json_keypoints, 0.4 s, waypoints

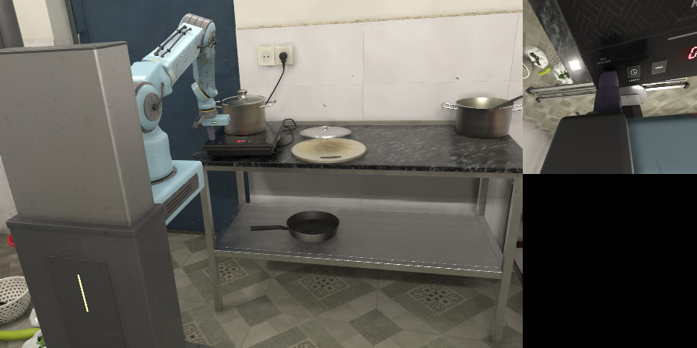R 700 75 504, 13 1 -99, 6 -100 0, 0. Base. Camera -830 -574 961, 90 27 -36, 26 -96 -7
{"arm": {"points": [683.5, 74.4, 623.2, 699.0, 85.4, 504.3, 700.3, 65.4, 504.3]}, "base": [0.0, 0.0, 0.000]}

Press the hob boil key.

{"arm": {"points": [683.1, 72.7, 615.1, 699.5, 83.5, 496.3, 700.8, 63.5, 496.4]}, "base": [0.0, -0.4, 0.000]}
